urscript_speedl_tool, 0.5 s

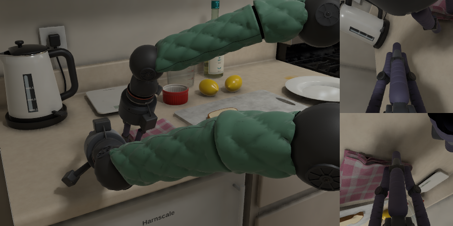R -111 416 817, -25 90 36, -97 -21 -14, 28. L -178 379 756, -33 21 92, 86 48 19, 13. Camera 443, -1 39 92, 100 2 0

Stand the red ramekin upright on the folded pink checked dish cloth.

speedl(in_tool([-0.026, 0.019, -0.065, -0.01, 0.01, 0.01]), a=5) # right
rq_move(184) # right
speedl(in_tool([0.000, 0.000, 0.000, 0.00, 0.00, 0.00]), a=5) # left
rq_move(222) # left
